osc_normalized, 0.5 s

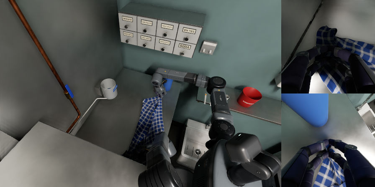R 481 -644 26, -17 -29 -94, -86 51 0, 0, tips 22 -5 176, 22 8 178, -22 7 176, -22 -5 176. L 467 -41 32, 61 16 -78, 26 -97 0, 3, tips 22 11 176, 22 -11 176, -22 -12 176, -22 12 175. Camera 364 235 1078, 22 -60 -77, -93 -36 1

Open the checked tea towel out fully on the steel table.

[0.116, -0.066, 0.000, 0.000, 0.000, 0.000, 1.00, 0.000, 0.000, 0.000, 0.000, 0.000, 0.000, 0.000, 0.000, 0.000, 0.000, 0.000, 0.000, -0.106, 0.035, -0.001, 0.001, 0.010, 0.108, 0.96, 0.000, 0.000, 0.000, 0.000, 0.000, 0.000, 0.000, 0.000, 0.000, 0.000, -0.006, 0.006]
